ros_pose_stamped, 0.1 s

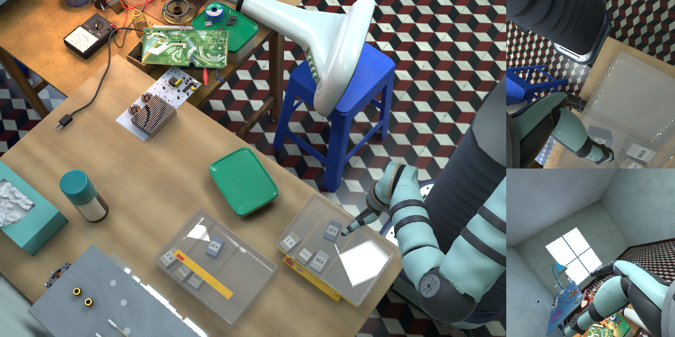R 446 80 580, 76 64 -12, 65 -76 3, 81, tips 13 -10 103, 18 89 104, 3 89 105. L 245 389 55, 30 76 -57, 0 60 80, 72, tips 12 0 104, 17 -85 105, 3 -84 105. Camera 111 849 1254, 31 -33 -89, -78 -63 -4
right_pose: {position: {x: 0.4457, y: 0.0797, z: 0.5802}, orientation: {x: -0.698, y: -0.269, z: -0.626, w: 0.220}}
right_gripper: {position: 0.0806}
right_thumb: {thumb_x: 0.0126, thumb_y: -0.0102, thumb_z: 0.1033}
right_index: {index_x: 0.0178, index_y: 0.0890, index_z: 0.1043}
right_middle: {middle_x: 0.0034, middle_y: 0.0895, middle_z: 0.1053}
left_pose: {position: {x: 0.2455, y: 0.3886, z: 0.0550}, orientation: {x: 0.069, y: 0.884, z: 0.443, w: 0.136}}
left_gripper: {position: 0.0723}
left_thumb: {thumb_x: 0.0119, thumb_y: 0.0004, thumb_z: 0.1043}
left_index: {index_x: 0.0172, index_y: -0.0854, index_z: 0.1046}
left_middle: {middle_x: 0.0028, middle_y: -0.0837, middle_z: 0.1052}

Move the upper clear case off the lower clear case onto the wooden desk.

right_pose: {position: {x: 0.4457, y: 0.0796, z: 0.5802}, orientation: {x: -0.698, y: -0.269, z: -0.626, w: 0.220}}
left_pose: {position: {x: 0.2451, y: 0.3892, z: 0.0511}, orientation: {x: 0.062, y: 0.909, z: 0.389, w: 0.137}}
left_gripper: {position: 0.0806}
left_thumb: {thumb_x: 0.0127, thumb_y: 0.0112, thumb_z: 0.1032}
left_index: {index_x: 0.0182, index_y: -0.0944, index_z: 0.1015}
left_middle: {middle_x: 0.0039, middle_y: -0.0897, middle_z: 0.1053}
